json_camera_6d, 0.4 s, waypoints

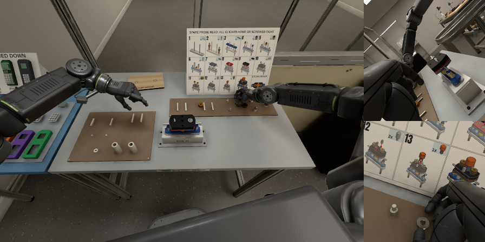R 269 -99 740, -46 50 73, 7 -80 59, 15, tips 14 20 90, 14 59 91, 6 36 62, -9 34 55, -18 33 50. L -165 -54 539, 42 58 69, -90 16 42, 46, tips 12 1 103, 13 -79 103, 5 -36 62, -8 -33 55, -18 -32 50. Base. Head -13 53. Camera 535, 0 -59 -80
{"right": {"position": [0.269, -0.099, 0.740], "rotation": [-0.888, -0.321, -0.330, 0.069, -0.802, 0.593], "gripper": 0.015, "thumb": [0.014, 0.020, 0.090], "index": [0.014, 0.059, 0.091], "middle": [0.006, 0.036, 0.062], "ring": [-0.009, 0.034, 0.055], "little": [-0.018, 0.033, 0.050]}, "left": {"position": [-0.165, -0.054, 0.539], "rotation": [-0.134, 0.797, -0.589, -0.895, 0.157, 0.417], "gripper": 0.046, "thumb": [0.012, 0.001, 0.103], "index": [0.013, -0.079, 0.103], "middle": [0.005, -0.036, 0.062], "ring": [-0.008, -0.033, 0.055], "little": [-0.018, -0.032, 0.050]}, "base": [0.000, 0.000, 0.000], "head": [-0.228, 0.931]}

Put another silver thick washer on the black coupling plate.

{"right": {"position": [0.268, -0.098, 0.742], "rotation": [-0.888, -0.320, -0.329, 0.068, -0.801, 0.594], "gripper": 0.008, "thumb": [0.015, 0.025, 0.090], "index": [0.015, 0.054, 0.091], "middle": [0.006, 0.036, 0.062], "ring": [-0.009, 0.034, 0.055], "little": [-0.018, 0.033, 0.050]}, "left": {"position": [-0.165, -0.054, 0.539], "rotation": [-0.134, 0.797, -0.589, -0.895, 0.158, 0.417], "gripper": 0.046, "thumb": [0.012, 0.001, 0.102], "index": [0.013, -0.079, 0.103], "middle": [0.005, -0.036, 0.062], "ring": [-0.008, -0.033, 0.054], "little": [-0.018, -0.032, 0.050]}, "base": [0.000, 0.000, 0.000], "head": [-0.227, 0.930]}
